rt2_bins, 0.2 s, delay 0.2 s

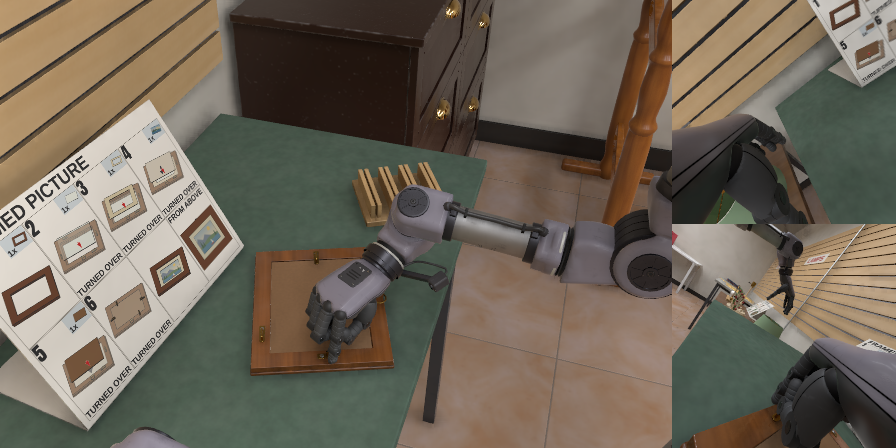R 485 -34 884, 21 40 -89, 42 79 46, 0, tips 21 44 80, 20 47 125, 5 43 74, -11 40 66, -27 38 60. L 593 425 989, 0 0 -100, -100 0 0, 96, tips 15 12 123, 26 -105 124, 5 -106 125, -16 -106 122, -40 -102 103. Camera 247 604 1667, 26 -74 -62, -94 -33 -1

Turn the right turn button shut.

0 128 126 127 128 128 128 255 128 128 128 128 128 128 128 128 128 128 128 128 128 128 128 128 128 128 128 128 128 0 128 128 128 128 128 128 128 128 128 128 128 128 128 128 128
